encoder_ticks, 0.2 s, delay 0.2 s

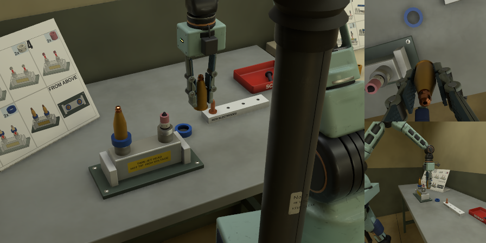R joints -12 28 -3 99 3 54 -5, 517 86 168, -1 1 -100, 22 -98 -1, 30. Torso joints 404. Base. Camera -476 335 775, 82 -17 -55, -21 -98 -2
1909,2365,2011,3179,2077,2657,1993,30,404,0,0,2048

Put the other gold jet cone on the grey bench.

1962,2466,2012,3201,2083,2531,1935,20,405,0,0,2048
